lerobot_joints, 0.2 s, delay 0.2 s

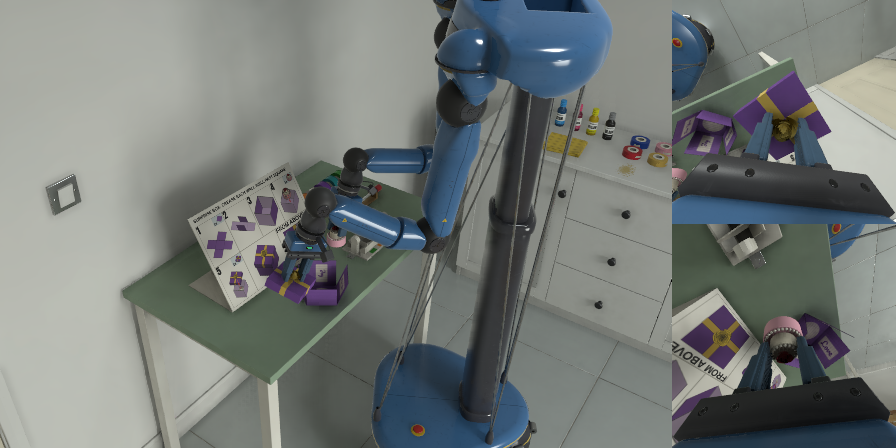R joints -30 -10 113 5 -86 -16, 381 -18 162, 21 22 -95, -72 69 0, 36. L joints 20 0 122 2 -105 -81, 455 341 267, 30 7 -95, 84 46 30, 32. Torso joints 839. Base. Camera 217 1659 1356, 8 -82 -57, -99 -11 1
{"right_j1.pos": -30.3, "right_j2.pos": -9.6, "right_j3.pos": 112.7, "right_j4.pos": 4.8, "right_j5.pos": -85.9, "right_j6.pos": -15.6, "right_grip.pos": 39, "left_j1.pos": 19.9, "left_j2.pos": 0.3, "left_j3.pos": 122.3, "left_j4.pos": 2.4, "left_j5.pos": -104.6, "left_j6.pos": -81.0, "left_grip.pos": 34, "t1.pos": 838.6, "forward.pos": 0.0, "left.pos": 0.0, "turn_left.pos": 0.0}

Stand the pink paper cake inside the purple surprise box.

{"right_j1.pos": -36.3, "right_j2.pos": -4.6, "right_j3.pos": 107.6, "right_j4.pos": 4.2, "right_j5.pos": -85.5, "right_j6.pos": -12.8, "right_grip.pos": 36, "left_j1.pos": 19.9, "left_j2.pos": 0.3, "left_j3.pos": 122.3, "left_j4.pos": 2.5, "left_j5.pos": -104.6, "left_j6.pos": -81.0, "left_grip.pos": 28, "t1.pos": 838.7, "forward.pos": -0.2, "left.pos": 0.0, "turn_left.pos": 0.0}
